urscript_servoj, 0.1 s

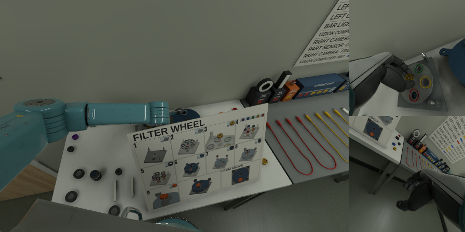R joints -52 10 56 128 70 -60 -38, 142 -466 86, 0 0 -100, 100 0 0, 44, tips 15 17 124, 24 76 126, 7 77 125. L joints 62 28 -89 93 27 -97 120, 486 185 50, 0 0 -100, -64 -76 0, 18, tips 16 -31 124, 23 -63 125, 6 -64 125. Torso joints 368. Base. Head 10 52. Camera 122 13 617, 60 11 -79, 18 -98 0
servoj([-0.9148, 0.1709, 0.9696, 2.2407, 1.2211, -1.0520, -0.6598]) # right
rq_move(138) # right
set_thumb([0.015, 0.017, 0.124]) # right
set_index([0.024, 0.076, 0.126]) # right
set_middle([0.007, 0.077, 0.125]) # right
servoj([1.0818, 0.4865, -1.5524, 1.6299, 0.4797, -1.6862, 2.0928]) # left
rq_move(207) # left
set_thumb([0.016, -0.031, 0.124]) # left
set_index([0.023, -0.063, 0.125]) # left
set_middle([0.006, -0.064, 0.125]) # left
set_torso([0.368])
set_base([0.000, 0.000, 0.0000])
set_head([0.1806, 0.9094])

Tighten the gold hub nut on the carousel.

servoj([-0.9139, 0.1710, 0.9686, 2.2415, 1.2184, -1.0524, -0.6579]) # right
rq_move(137) # right
set_thumb([0.015, 0.018, 0.124]) # right
servoj([1.1303, 0.6492, -1.6513, 1.7760, 0.4061, -1.3599, 1.7560]) # left
rq_move(248) # left
set_thumb([0.016, -0.040, 0.122]) # left
set_index([0.023, -0.060, 0.124]) # left
set_middle([0.007, -0.060, 0.123]) # left
set_base([0.000, 0.000, 0.0001])
